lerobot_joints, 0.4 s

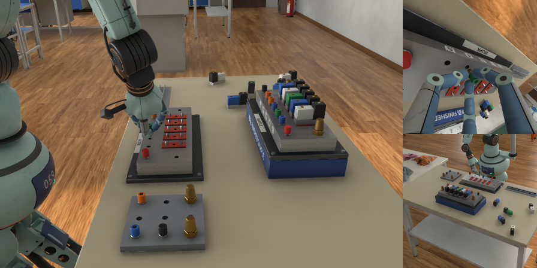R joints 14 15 135 51 40 -145, 315 34 901, 3 47 -88, 6 88 47, 12, tips 0 -12 145, 14 6 146, -14 6 146. Torso joints 255. Base. Camera 381 -812 1294, 7 89 -44, 100 -9 -2
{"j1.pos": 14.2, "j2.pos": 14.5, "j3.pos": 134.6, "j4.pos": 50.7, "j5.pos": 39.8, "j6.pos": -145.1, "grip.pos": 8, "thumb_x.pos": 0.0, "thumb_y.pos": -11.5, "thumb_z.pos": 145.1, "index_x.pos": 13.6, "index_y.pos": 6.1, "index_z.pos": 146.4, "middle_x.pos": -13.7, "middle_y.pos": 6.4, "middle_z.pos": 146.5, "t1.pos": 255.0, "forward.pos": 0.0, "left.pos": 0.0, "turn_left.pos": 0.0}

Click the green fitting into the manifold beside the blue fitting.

{"j1.pos": 13.7, "j2.pos": 15.4, "j3.pos": 134.5, "j4.pos": 51.1, "j5.pos": 38.8, "j6.pos": -145.3, "grip.pos": 0, "thumb_x.pos": 0.0, "thumb_y.pos": -11.5, "thumb_z.pos": 145.1, "index_x.pos": 8.8, "index_y.pos": 5.1, "index_z.pos": 144.0, "middle_x.pos": -9.1, "middle_y.pos": 5.7, "middle_z.pos": 144.8, "t1.pos": 255.0, "forward.pos": 0.0, "left.pos": 0.0, "turn_left.pos": 0.0}
